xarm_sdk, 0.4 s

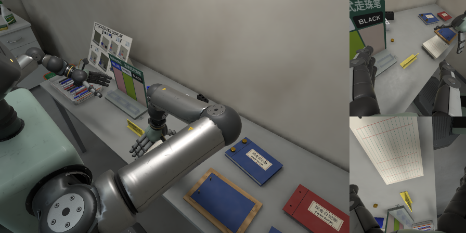R 434 30 120, -6 15 -99, -99 15 8, 126, tips 0 -102 125, 23 102 129, 0 102 129, -23 102 129. L 431 402 240, 55 -66 -52, -67 -71 20, 126, tips 0 76 145, 23 -74 147, 0 -74 147, -23 -74 147. Base. Camera 102 -483 900, 47 53 -71, 73 -69 -4
right.set_servo_cartesian([434.3, 29.9, 119.7, 175.2, 7.7, -99.2])
right.set_gripper_position(850)
right.move_thumb(0.0, -102.5, 125.0)
right.move_index(23.0, 102.4, 128.7)
right.move_middle(0.0, 102.4, 128.7)
right.move_ring(-23.0, 102.4, 128.7)
left.set_servo_cartesian([431.1, 401.6, 240.4, 159.0, -56.4, -25.5])
left.set_gripper_position(850)
left.move_thumb(0.0, 75.8, 144.9)
left.move_index(23.0, -74.1, 146.5)
left.move_middle(0.0, -74.1, 146.5)
left.move_ring(-23.0, -74.1, 146.5)
base.move(0.0, 0.0, 0.0)

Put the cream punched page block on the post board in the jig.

right.set_servo_cartesian([455.3, -3.8, 117.0, 179.4, 0.1, -89.7])
right.move_thumb(0.0, -102.7, 124.8)
right.move_index(23.0, 102.8, 128.5)
right.move_middle(0.0, 102.8, 128.5)
right.move_ring(-23.0, 102.8, 128.5)
left.set_servo_cartesian([431.3, 401.6, 240.2, 159.1, -56.4, -25.6])
